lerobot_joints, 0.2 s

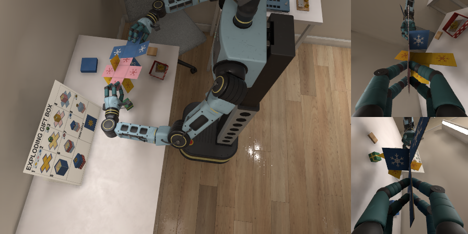R joints 9 46 -29 94 133 -37 -75, 514 -135 1027, 48 87 -14, 36 -4 93, 0, tips 19 -4 130, 19 6 131, -19 5 131, -19 -5 130. L joints 29 27 -23 61 118 -77 -76, 548 129 1029, 15 -98 -13, -35 7 -94, 0, tips 19 3 129, 19 -7 131, -19 -5 130, -19 5 130. Torso joints 833. Base. Camera 220 677 2118, 3 -37 -93, -99 -13 2
{"right_j1.pos": 8.9, "right_j2.pos": 46.3, "right_j3.pos": -29.0, "right_j4.pos": 94.4, "right_j5.pos": 133.4, "right_j6.pos": -37.4, "right_j7.pos": -74.7, "right_grip.pos": 0, "right_thumb_x.pos": 18.6, "right_thumb_y.pos": -3.7, "right_thumb_z.pos": 130.1, "right_index_x.pos": 18.6, "right_index_y.pos": 6.4, "right_index_z.pos": 130.7, "right_middle_x.pos": -18.6, "right_middle_y.pos": 5.4, "right_middle_z.pos": 130.9, "right_ring_x.pos": -18.6, "right_ring_y.pos": -4.8, "right_ring_z.pos": 130.4, "left_j1.pos": 29.4, "left_j2.pos": 27.4, "left_j3.pos": -22.7, "left_j4.pos": 60.8, "left_j5.pos": 118.3, "left_j6.pos": -76.5, "left_j7.pos": -75.9, "left_grip.pos": 0, "left_thumb_x.pos": 19.1, "left_thumb_y.pos": 3.3, "left_thumb_z.pos": 129.0, "left_index_x.pos": 18.6, "left_index_y.pos": -7.0, "left_index_z.pos": 130.8, "left_middle_x.pos": -18.6, "left_middle_y.pos": -5.5, "left_middle_z.pos": 130.1, "left_ring_x.pos": -18.6, "left_ring_y.pos": 4.9, "left_ring_z.pos": 129.9, "t1.pos": 832.8, "forward.pos": 0.0, "left.pos": 0.0, "turn_left.pos": 0.0}

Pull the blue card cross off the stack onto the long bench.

{"right_j1.pos": 8.0, "right_j2.pos": 46.9, "right_j3.pos": -27.8, "right_j4.pos": 94.1, "right_j5.pos": 134.2, "right_j6.pos": -38.5, "right_j7.pos": -75.4, "right_grip.pos": 0, "right_thumb_x.pos": 18.3, "right_thumb_y.pos": 23.3, "right_thumb_z.pos": 111.1, "right_index_x.pos": 18.6, "right_index_y.pos": -31.6, "right_index_z.pos": 97.6, "right_middle_x.pos": -18.6, "right_middle_y.pos": -34.6, "right_middle_z.pos": 95.9, "right_ring_x.pos": -18.6, "right_ring_y.pos": 34.6, "right_ring_z.pos": 97.5, "left_j1.pos": 29.5, "left_j2.pos": 28.1, "left_j3.pos": -22.3, "left_j4.pos": 60.3, "left_j5.pos": 118.5, "left_j6.pos": -77.1, "left_j7.pos": -76.0, "left_grip.pos": 0, "left_thumb_x.pos": 18.5, "left_thumb_y.pos": -17.7, "left_thumb_z.pos": 115.0, "left_index_x.pos": 18.6, "left_index_y.pos": 28.0, "left_index_z.pos": 103.8, "left_middle_x.pos": -18.6, "left_middle_y.pos": 27.6, "left_middle_z.pos": 104.1, "left_ring_x.pos": -18.6, "left_ring_y.pos": -28.1, "left_ring_z.pos": 103.9, "t1.pos": 832.8, "forward.pos": 0.2, "left.pos": -0.1, "turn_left.pos": 0.0}
